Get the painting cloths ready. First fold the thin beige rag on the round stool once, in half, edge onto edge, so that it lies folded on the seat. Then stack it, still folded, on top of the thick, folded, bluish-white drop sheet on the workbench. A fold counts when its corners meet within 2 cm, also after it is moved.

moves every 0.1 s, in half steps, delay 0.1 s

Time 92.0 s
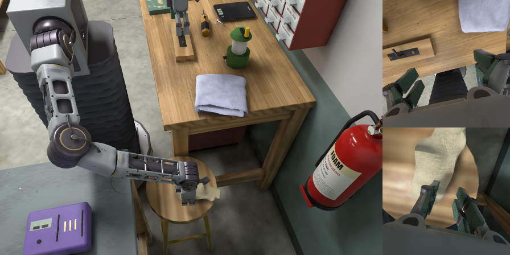C553 R498780372500599512502512401041e412670361 L486666506501600500521500402112e436623593

R505530515522508501500
R502530510509502500489
R498518505e510518511
R498504505500500500478
R496496506
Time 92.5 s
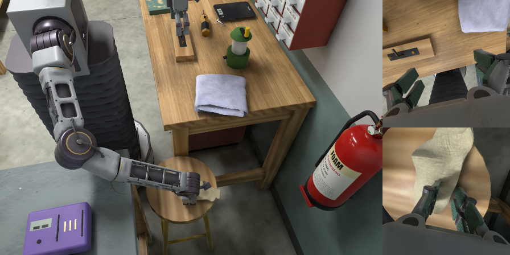C553 R499787374500598522499522402027e413676363 L486666506500600500521500402112e436623593

R496496506500500500490
hold
R498498501499500498494
R498500501499500498494
hold
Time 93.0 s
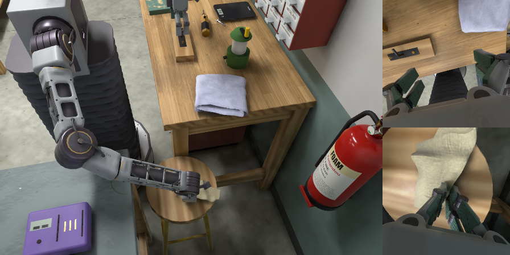C553 R499786375500598522499522402008e413676363 L486666506501600500521500402112e436623593

R497502499
R496502497
hold
hold
hold
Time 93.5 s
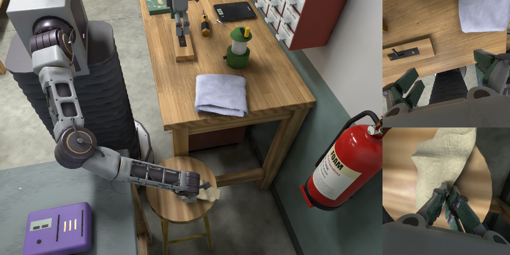C553 R499787375500597522499522403008e413676363 L486666506501600500521500402112e436623593

R497496499
R497490499
R496484500498500501500
R496480502
R497478504496500500500
R497478504
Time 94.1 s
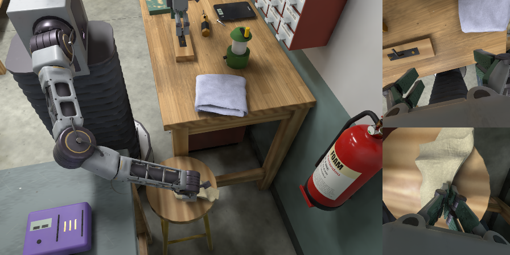C553 R499784375500598522499522402002e413674362 L486666506500600500521500402112e436623593

hold
hold
hold
R501488506497498504500
R503476512493496510500
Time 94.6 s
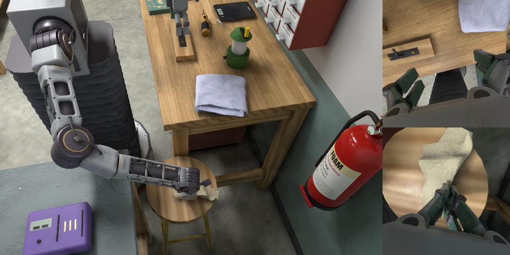C553 R499782375500598520499520402002e413673362 L486666506501600500521500402112e436623593

R508462518489494518500
R512452521486490526500
R513444523483488530500
R511442519483488530500
R508436512484488532500
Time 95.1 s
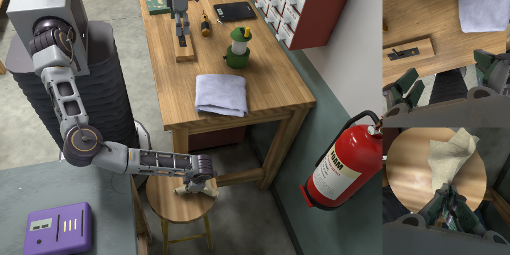C553 R502770380477597507505508400002e421677367 L486666506500600500521500402112e436623593

R503432501486486531500
R498428490488484532500
R493426481490482531500
R492430473490482531500
R491440467489482527500
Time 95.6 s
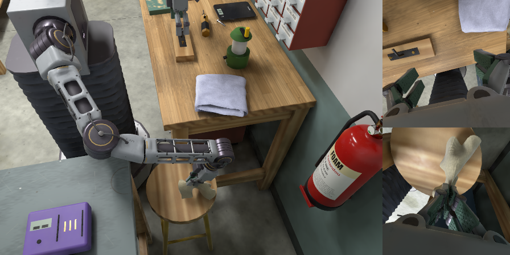C553 R502753376451587492518501402002e432678374 L486666506501600500521500402112e436623593

R494458454489476518500
R496478444489470510500
R497490451493474503500
R496496467495482503500
R497496484
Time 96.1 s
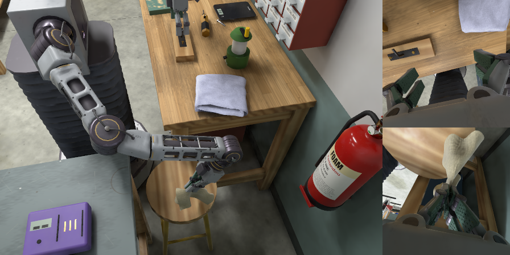C553 R501748365447581476537497407002e434676375 L486666506501600500521500402112e436623593

hold
hold
hold
hold
hold
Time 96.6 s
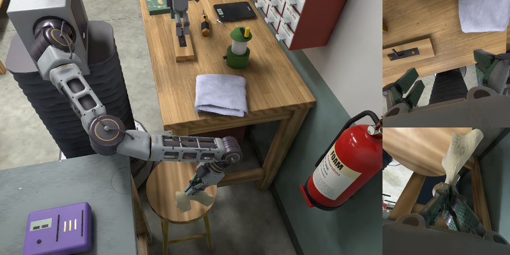C553 R502748364447581474539496408002e434676375 L486666506500600500521500402112e436623593

hold
R496498502
hold
R496496502
hold
